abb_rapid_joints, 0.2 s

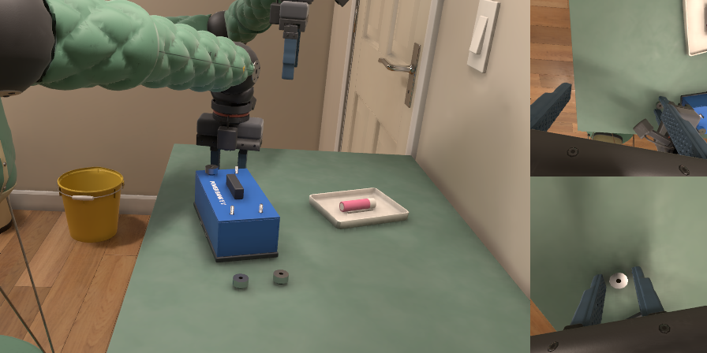R joints -66 146 70 115 106 -77 -15, 663 -47 16, 0 0 -100, 100 2 0, 33. L joints 94 32 -66 99 -83 115 -111, 751 96 208, 0 0 -100, 0 -100 0, 110. Torso joints 456. Camera 811 -984 416, -8 92 -38, 99 11 7
T_ROB_R: MoveAbsJ [-65.8,146.4,70.3,115.4,105.6,-76.6,-14.9], vmax, fine, tool0;
T_ROB_R: g_MoveTo 33.5;
T_ROB_L: MoveAbsJ [94.1,32.1,-65.7,98.6,-82.5,115.4,-111.2], vmax, fine, tool0;
T_ROB_L: g_MoveTo 110.0;
Set_torso [455.5];

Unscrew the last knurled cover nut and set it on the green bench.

T_ROB_R: MoveAbsJ [-65.5,146.4,70.4,115.4,105.9,-76.8,-14.9], vmax, fine, tool0;
